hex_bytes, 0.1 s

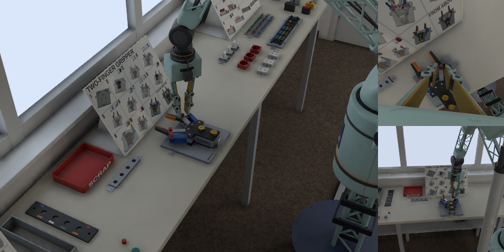R -21 1214 1532, -1 100 0, 92 1 38, 24. Base. Camera 2105, 0 65 76, 100 0 0

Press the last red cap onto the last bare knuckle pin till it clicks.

7C07CB7B87F37FC7E4DD9800800800
